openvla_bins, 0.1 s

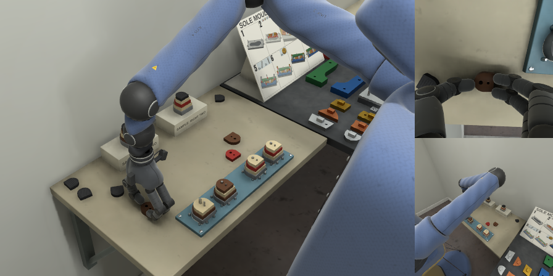R -164 191 1282, 0 78 62, 75 41 -52, 32, tips 0 -28 159, 15 27 160, -15 26 160. Base. Camera 967, 1 -78 -63

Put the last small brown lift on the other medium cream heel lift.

131 124 124 128 128 128 29 128 129 128 128 127 128 128 128 128 128 128 128
